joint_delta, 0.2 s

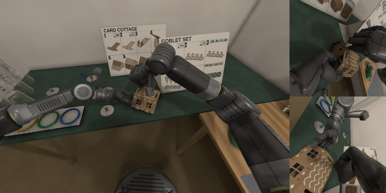R joints 82 15 -60 100 56 -80 -12, 537 48 118, 39 -14 -91, 23 97 -5, 0, tips 21 44 80, 19 41 121, 6 43 74, -10 40 66, -22 39 59. L joints 76 60 -78 111 115 -35 65, 459 75 78, -34 -92 -21, -81 17 56, 27, tips 15 -25 125, 21 -68 125, 4 -68 125, -13 -68 122, -27 -70 109. Torso joints 176. Base. Head 3 40. Camera 164 6 472, 64 4 -77, 5 -100 -1

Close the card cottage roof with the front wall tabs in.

R498501499500500500500500t500500500i500500500m500500500r500500500l500500500 L500500500500500500500501t501500499i500500500m500500501r500500500l500500500 B500500500
